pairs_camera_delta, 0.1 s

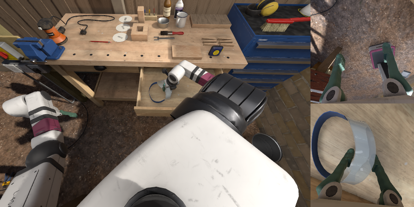R 90 -110 737, -9 19 98, 95 -27 14, 43. L -505 103 578, 0 44 90, 73 -61 30, 100. Camera 1383, 0 -44 -90

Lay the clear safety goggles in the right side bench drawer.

R: position x=+0 y=+0 z=-1 rotation rx=+0.0 ry=+0.0 rz=+0.0 grip=+29 | L: position x=+0 y=+0 z=+0
